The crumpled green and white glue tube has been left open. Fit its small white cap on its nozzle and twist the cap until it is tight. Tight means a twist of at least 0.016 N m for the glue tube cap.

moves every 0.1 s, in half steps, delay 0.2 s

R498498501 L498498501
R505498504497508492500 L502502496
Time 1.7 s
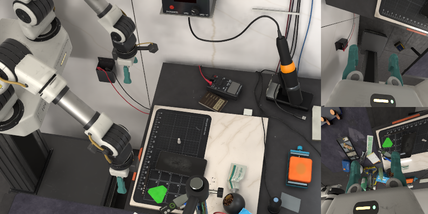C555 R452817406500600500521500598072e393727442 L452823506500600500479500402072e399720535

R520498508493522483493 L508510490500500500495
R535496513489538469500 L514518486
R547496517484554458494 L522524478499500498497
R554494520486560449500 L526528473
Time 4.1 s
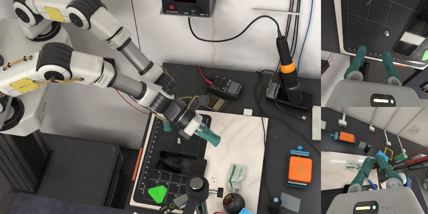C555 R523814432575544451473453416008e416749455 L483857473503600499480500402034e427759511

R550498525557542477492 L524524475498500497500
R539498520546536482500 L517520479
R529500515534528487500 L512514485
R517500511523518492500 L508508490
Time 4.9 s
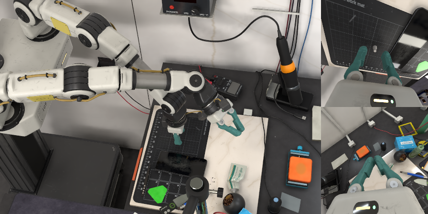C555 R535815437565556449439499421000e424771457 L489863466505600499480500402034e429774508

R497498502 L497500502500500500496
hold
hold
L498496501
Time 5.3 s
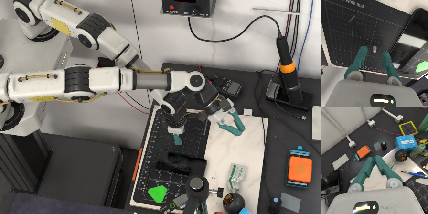C555 R536815437565556449438500421000e424772458 L489864466505600499480500402033e429774508

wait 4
L497498502
L495496503
hold
hold
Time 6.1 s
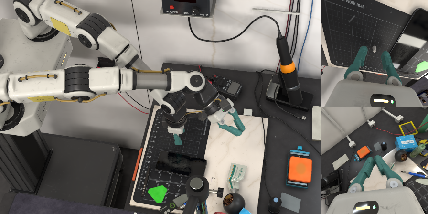C555 R536815437565556449438500421000e424772458 L489863466505600499480500402033e429774508

hold
L494524502501500502503
L490546499502500506467
L490538499
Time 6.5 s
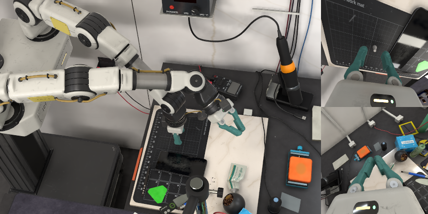C555 R535814437565556449438500421000e424772458 L488867467504600499480500402033e429775508

L496514501
hold
hold
hold
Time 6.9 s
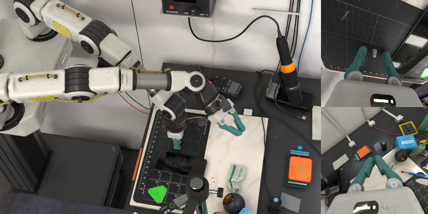C555 R536815437565556449438500421000e424772458 L488870466502600499480500402017e430781508

hold
hold
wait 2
L497482502
L498460504
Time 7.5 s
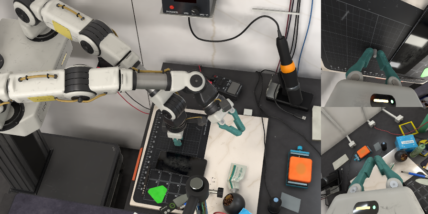C555 R536815437565556449438500421000e424772458 L488870466502600499480500402007e430781508

L496426508499500498500
L492400517498500497500
L489394538492500491500
L486402562487500487500
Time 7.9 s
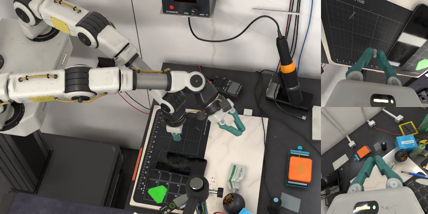C555 R536815437565556449438500421000e424772458 L487857468504600498480499402007e428767509

L483410576485502484500
L483410579483502482500
L483410576482500483500
L483410576483500485500
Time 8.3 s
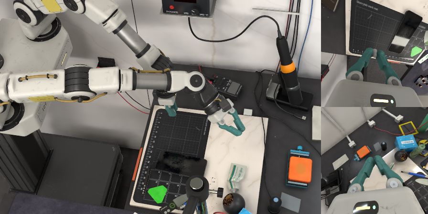C555 R535815437565556449438500421000e424772458 L484838481516598487478491403007e421740521

L483410576485500484500
L485414575483500482500
L484418570485500484500
L485424565486500486500
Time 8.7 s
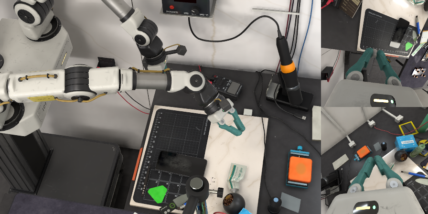C555 R535814437565556449438500421000e424772458 L481819497529592475477482405007e409724537

L490440550488502489500
L493458536492502491500
L496476519
hold
